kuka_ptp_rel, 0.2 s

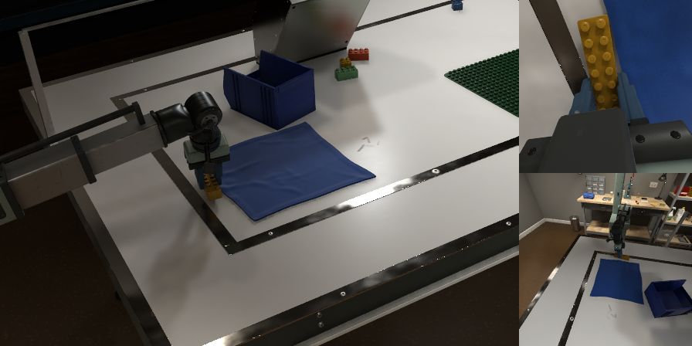R joints 94 98 137 140 15 -96 -83, 53 -778 41, 25 -4 -97, -16 -99 0, 31. Camera -1333 -312 993, 77 -33 -54, -44 -89 -9

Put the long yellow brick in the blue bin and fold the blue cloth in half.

PTP_REL {A1 -0.43, A2 1.80, A3 1.9, A4 2.0, A5 0.04, A6 -1.63, A7 0.88}
GRIP(0.0)
